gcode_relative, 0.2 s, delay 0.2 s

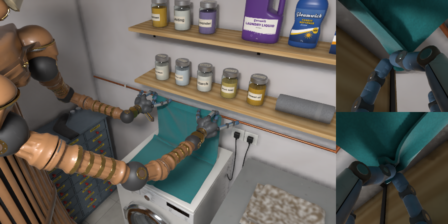R 921 265 1196, 71 71 0, 0 0 100, 0, tips 0 -6 176, 116 0 177, -1 14 178, -124 0 174. L 607 580 1201, 70 71 0, 0 0 -100, 0, tips 0 8 175, 116 0 177, 3 -10 176, -115 0 177. Camera 445 -861 2014, 14 83 -55, 98 -19 -3

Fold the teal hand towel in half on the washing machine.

T1 G91 G1 X0.9 Y0.1 Z0.6 A0.0 B0.0 C0.0 S0.0
T2 G91 G1 X-0.2 Y-0.1 Z0.4
